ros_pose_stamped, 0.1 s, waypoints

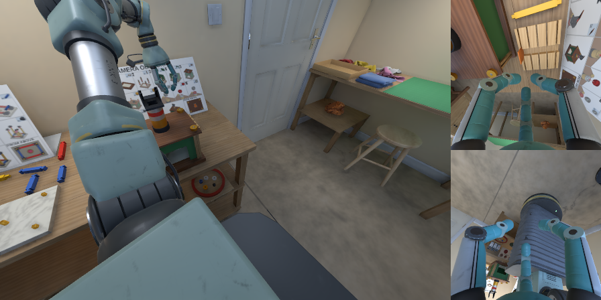R 336 -426 207, 0 29 -96, -100 0 0, 49, tips 0 -33 147, 28 16 147, -28 16 146. L 295 701 227, 7 -18 -98, -19 96 -19, 20, tips 0 18 147, 15 -9 146, -16 -9 147. Base. Head 50 45. Camera 75 63 491, 45 54 -71, 77 -64 0
right_pose: {position: {x: 0.3355, y: -0.4264, z: 0.2075}, orientation: {x: -0.699, y: 0.700, z: 0.103, w: 0.103}}
right_gripper: {position: 0.0493}
right_thumb: {thumb_x: 0.0000, thumb_y: -0.0326, thumb_z: 0.1468}
right_index: {index_x: 0.0283, index_y: 0.0164, index_z: 0.1466}
right_middle: {middle_x: -0.0283, middle_y: 0.0162, middle_z: 0.1463}
left_pose: {position: {x: 0.2951, y: 0.7014, z: 0.2267}, orientation: {x: -0.100, y: 0.990, z: -0.092, w: 0.027}}
left_gripper: {position: 0.0199}
left_thumb: {thumb_x: 0.0000, thumb_y: 0.0179, thumb_z: 0.1470}
left_index: {index_x: 0.0154, index_y: -0.0091, index_z: 0.1462}
left_middle: {middle_x: -0.0157, middle_y: -0.0088, middle_z: 0.1470}
base: {forward: 0.0000, left: 0.0000, turn_left: 0.000}
head: {pan: 0.871, tilt: 0.784}

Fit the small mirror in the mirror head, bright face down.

right_pose: {position: {x: 0.3355, y: -0.4266, z: 0.2074}, orientation: {x: -0.699, y: 0.700, z: 0.104, w: 0.104}}
right_gripper: {position: 0.0487}
right_thumb: {thumb_x: 0.0000, thumb_y: -0.0320, thumb_z: 0.1468}
right_index: {index_x: 0.0279, index_y: 0.0161, index_z: 0.1465}
right_middle: {middle_x: -0.0284, middle_y: 0.0162, middle_z: 0.1463}
left_pose: {position: {x: 0.3007, y: 0.6756, z: 0.1827}, orientation: {x: 0.053, y: 0.993, z: -0.102, w: -0.002}}
left_index: {index_x: 0.0147, index_y: -0.0086, index_z: 0.1456}
left_middle: {middle_x: -0.0152, middle_y: -0.0087, middle_z: 0.1471}
base: {forward: 0.0000, left: -0.0001, turn_left: 0.000}
head: {pan: 0.858, tilt: 0.789}
